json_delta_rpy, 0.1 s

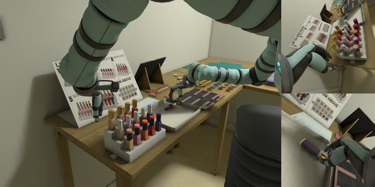R 456 -315 32, 7 14 -99, 89 -45 0, 24, tips 12 21 105, 18 58 106, 3 58 105. L 567 193 173, 0 0 -100, -46 89 0, 21, tips 13 -22 104, 18 -56 105, 4 -56 105. Base. Camera 224 652 466, 37 -85 -37, -92 -40 0

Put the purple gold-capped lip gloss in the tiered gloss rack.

{"right": {"position": {"x": -0.1, "y": 0.2, "z": -3.0}}, "left": {"grip": 0.27}}
